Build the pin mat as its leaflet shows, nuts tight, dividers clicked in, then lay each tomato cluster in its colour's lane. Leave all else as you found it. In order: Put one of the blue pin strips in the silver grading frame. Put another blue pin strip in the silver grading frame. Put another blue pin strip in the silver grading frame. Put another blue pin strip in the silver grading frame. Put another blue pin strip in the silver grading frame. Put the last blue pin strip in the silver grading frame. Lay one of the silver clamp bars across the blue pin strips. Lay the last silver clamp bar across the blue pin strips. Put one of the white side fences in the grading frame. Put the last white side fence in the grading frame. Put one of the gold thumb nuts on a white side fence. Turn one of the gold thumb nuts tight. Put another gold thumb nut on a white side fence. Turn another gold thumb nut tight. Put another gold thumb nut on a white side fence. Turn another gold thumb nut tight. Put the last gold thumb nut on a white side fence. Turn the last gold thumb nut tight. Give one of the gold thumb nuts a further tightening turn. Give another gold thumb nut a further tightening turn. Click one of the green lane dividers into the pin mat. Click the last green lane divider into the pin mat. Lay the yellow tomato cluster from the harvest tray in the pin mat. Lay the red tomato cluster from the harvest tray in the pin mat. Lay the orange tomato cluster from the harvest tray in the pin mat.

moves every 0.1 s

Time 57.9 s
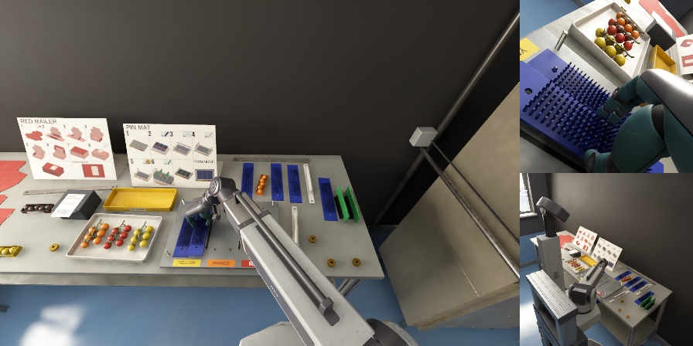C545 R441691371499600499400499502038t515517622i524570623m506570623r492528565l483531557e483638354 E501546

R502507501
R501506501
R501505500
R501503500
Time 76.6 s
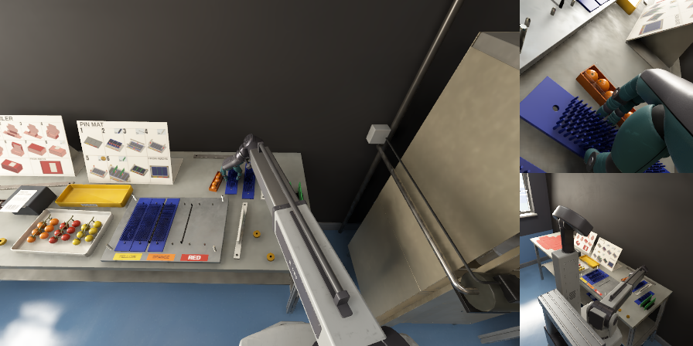C545 R467696438500600500400500502038t515518622i524571623m506571623r492528567l484531558e501644417 E501546

R501466501i499490498r500500496l500501499
R499465498
R496467492
R490474481
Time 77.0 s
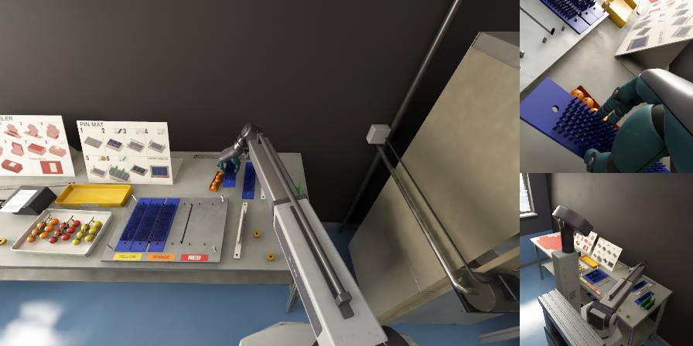C545 R465682435500600500400500502038t515518622i524571623m506571623r492528565l483531557e500632415 E501546

R482484468
R476493458
R474497455
R474498454
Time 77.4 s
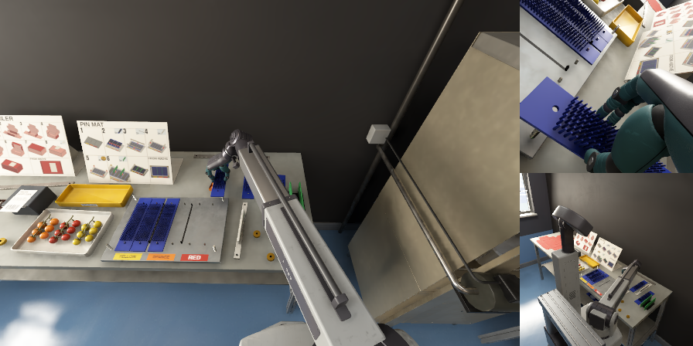C545 R454679417500600500400500502038t515518622i524571623m506571623r492528565l483531557e492628399 E501546

R474499454
R474499454
R474499454
R474499455
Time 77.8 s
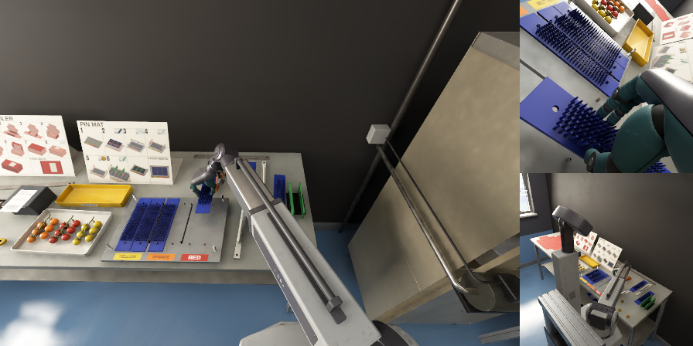C545 R442679397500600500400500502038t515518622i524571623m506571623r492528565l483531557e482627380 E501546

R474499455
R474500454
R474500454
R476502458
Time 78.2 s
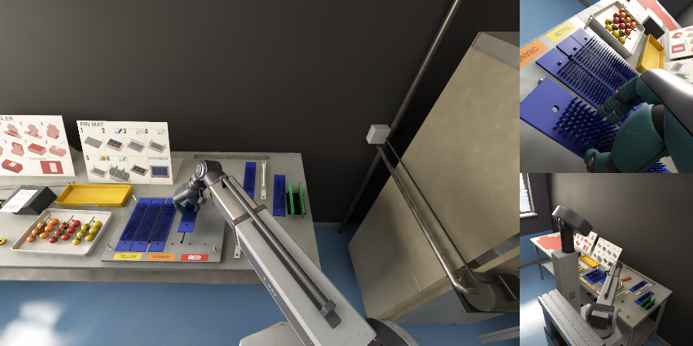C545 R429679376500600500400500502038t515518622i524571623m506571623r492528565l483531557e473627361 E501546

R479507464
R486514476
R495520490
R500517498
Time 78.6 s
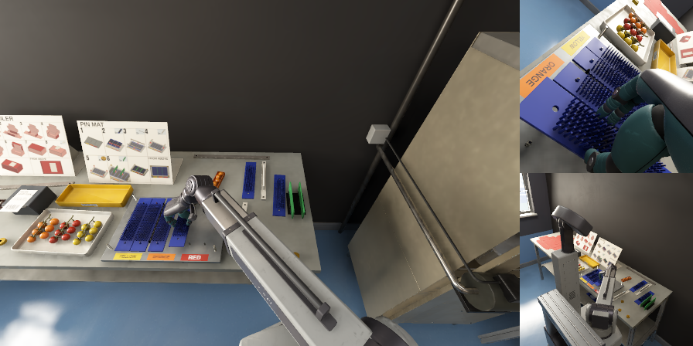C545 R424685368500600500400500502038t515518622i524571623m506571623r492528565l483531557e468632351 E501546

R501508501
R501500501500500500500
R501499501
hold
hold
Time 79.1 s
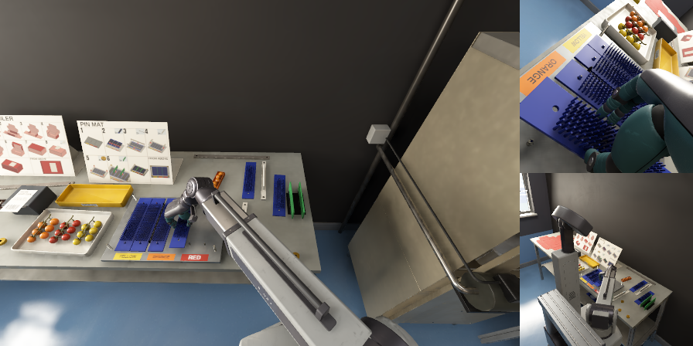C545 R424687368500600500400500502038t515518622i524571623m506571623r492528565l483531557e468634351 E501546

hold
hold
R492500501502500500500t503518496r500501498
R484501501504501500500
R483503501504501501500
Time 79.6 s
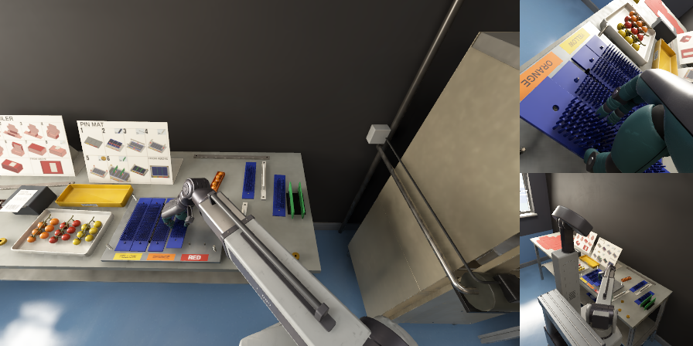C545 R421687368500600502400500503038t515518622i524571623m506571623r492529565l483531557e464634350 E501546

R486506500503501501500
R492509500
R498510501
R501508501
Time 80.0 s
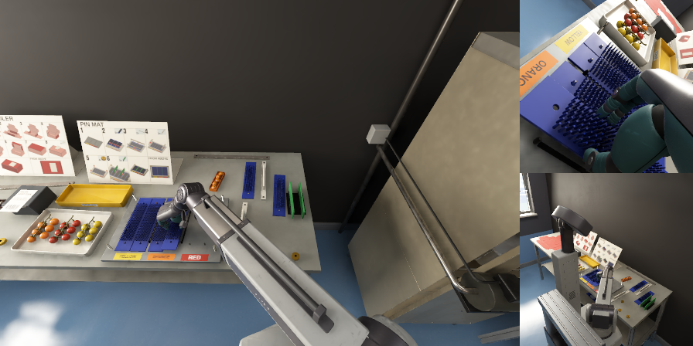C545 R416691368500600505400499504038t516518622i524571623m506571623r492529564l483531557e461638349 E501546

R501506501
R501506500501500500500
R501506500
Rt500518496r500500498
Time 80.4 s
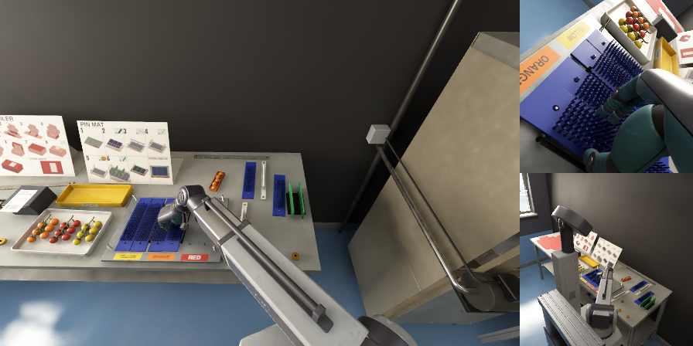C545 R416693368499600506400499504038t516517622i524570623m506570623r492529564l483531557e461640349 E501546

R501505501
hold
hold
R501499501
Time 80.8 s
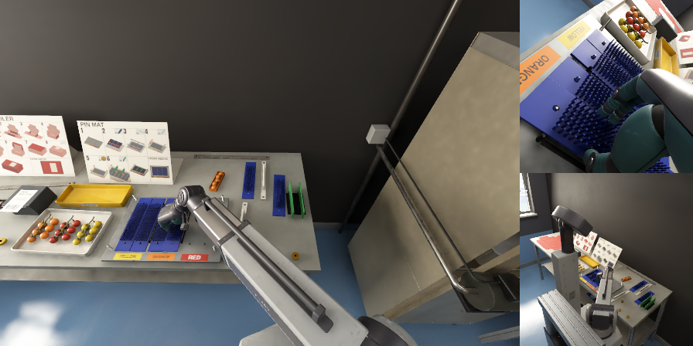C545 R416693368499600506400499504038t515517622i524570623m506570622r492529564l483531557e461640349 E501546

R501494501
R501490501
R502488500
R502492500
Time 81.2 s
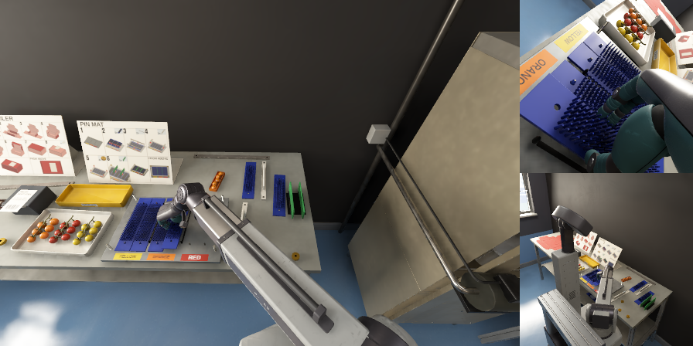C545 R416690368500600506400499504038t514517622i524570623m506571623r492529564l483531557e461637349 E501546

Rt503519496i499492499
hold
hold
hold
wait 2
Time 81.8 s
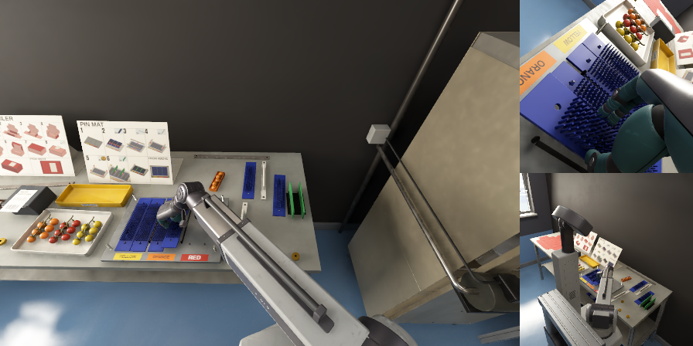C545 R416690368500600506400499504038t514518622i524570623m506571623r492529564l483531557e461636349 E501546

R500500498503500501500
R500501497507500501500
R500501497508500501500
R500500497507501501500
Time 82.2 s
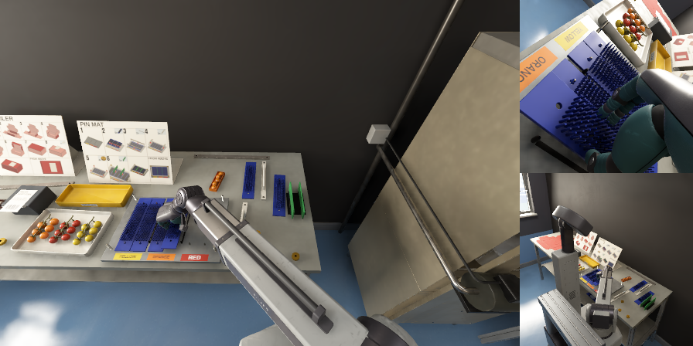C545 R416690368499599514400498504038t514518622i523571623m506571623r492529564l483531557e462637345 E501546

hold
R501499498502500500500t504519496i499491498
hold
hold
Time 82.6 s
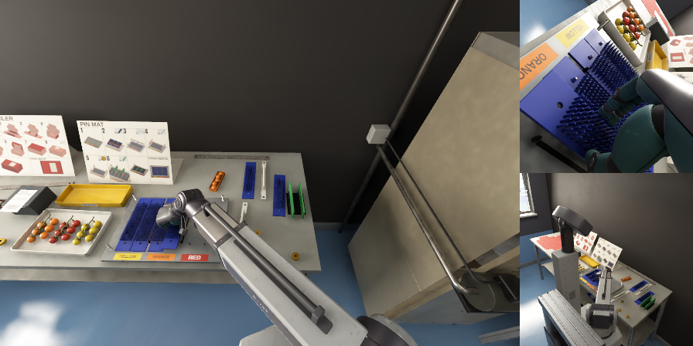C545 R416691367499598518400498505038t514518622i523570623m506571623r492529564l483531557e462638343 E501546

R500501499
R500504499
R501505499
R501505499
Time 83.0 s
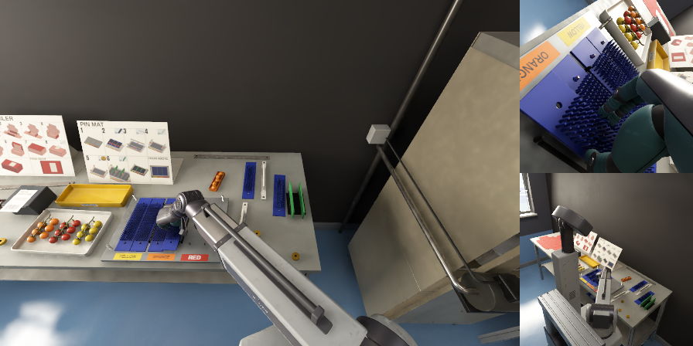C545 R416692367499598518400498504038t514518622i523571623m506571623r492529564l483531557e462639343 E501546

R501505499
R501505500
R501503500
hold
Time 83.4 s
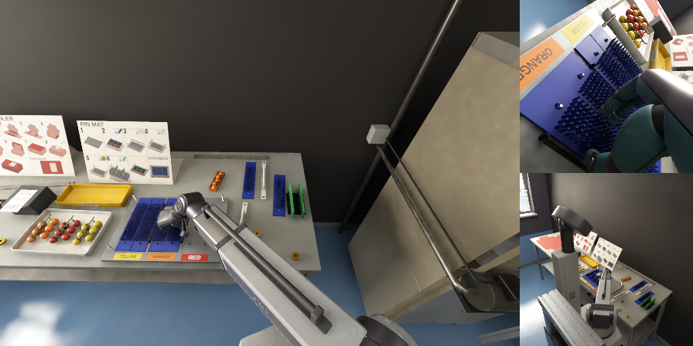C545 R416694367499598518400498504038t515518622i523570623m506571623r492529564l483531557e462641343 E501546

hold
R502500500499500500500t502510498i500495499m500496498r500500499
R503500500t501500500i501500500m501500500r500500499l500500499
R503500500t500499500i500501500m500501500r499500500l500500499
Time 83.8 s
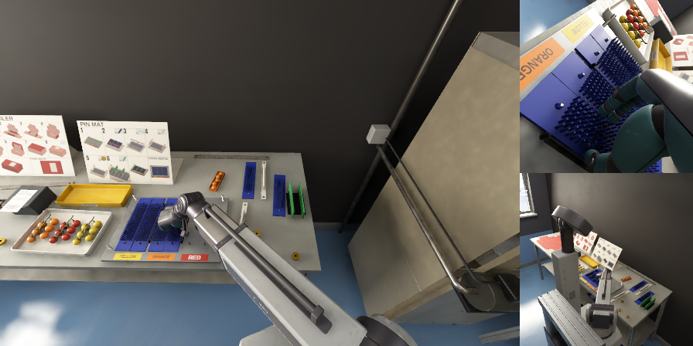C545 R416694367499598517400498504040t514517622i524572623m507572623r492529564l483531556e462641343 E501546

R503500500t500499500r499500500l500500501
R503500500t500499500i499500500r500500501l500500501
Rt500498500m500500499r501500500
Rt500496500i500503500m500503500
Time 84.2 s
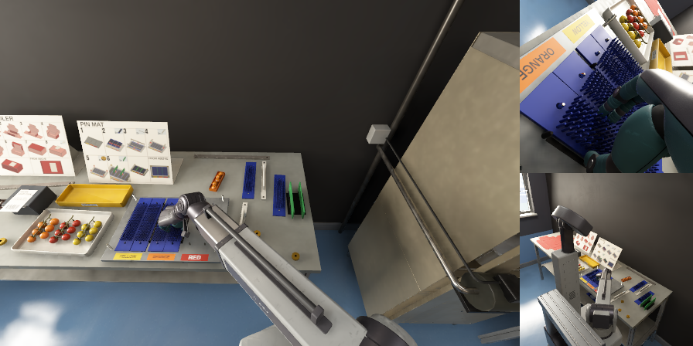C545 R417694367499598517400498504044t514515622i523574623m506574623r492529565l482531556e463641343 E501546

Ri500503500m500503500r500500499
Rt500499500i500503500m500503500
Ri500501500
R501498501t500499500i500504500m500506500r500500503l500500504
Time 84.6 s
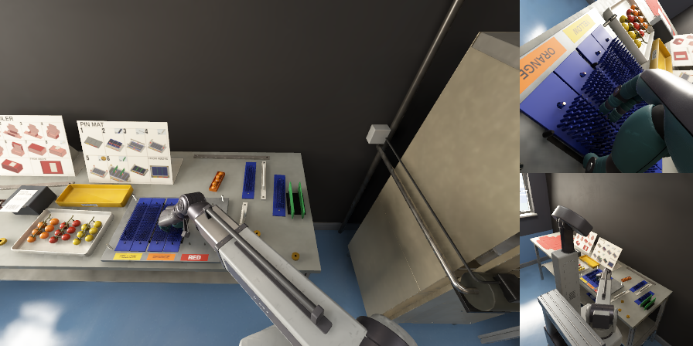C545 R417694367499598517400498504048t514514622i523577623m506577623r492529564l482531557e463641343 E501546

R501487501t501497500i500507500m500511500r499501507l500500505
R501474502m500512500r499501505l500500506
R506466507m500506500l500501509
R514466514499500500500m500499500r500501503l500500505
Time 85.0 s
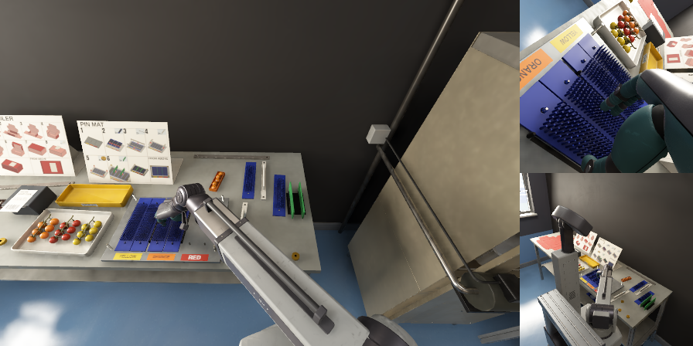C545 R419683369499598517400498504060t515511622i523584623m506588623r492530571l482531564e464633344 E501546

R526478525498500500500r500501503
R535491535498500500500m500497500r500501503l500501502
R538498539497500500500r500501503l500501502
R539500539497500500500r500501503l500501502
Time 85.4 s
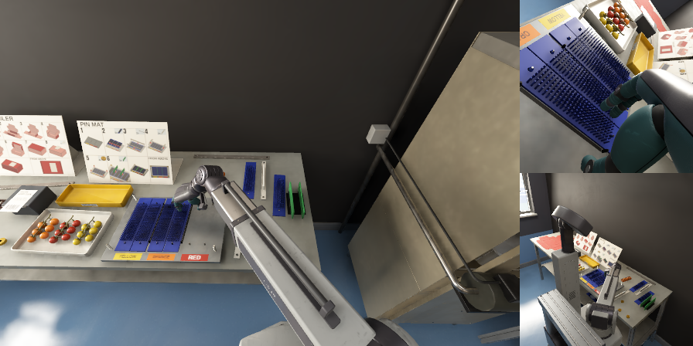C545 R431679381498599514400498504058t515511622i523584623m506585623r492531575l482532567e474628356 E501546

R540500539497500499500l500501502
R540500539497500499500r500500502l501500503
R539501538
R539501538498500499500
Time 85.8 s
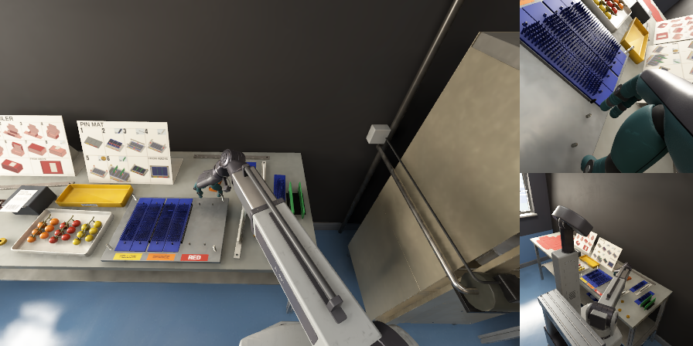C545 R451679399499600510400498504058t515511622i523584623m506584623r492531578l482532570e488628372 E501546

R539500538497500499500l500500501
R539500539497500500500
R539500539498500500500
R539500538498500499500
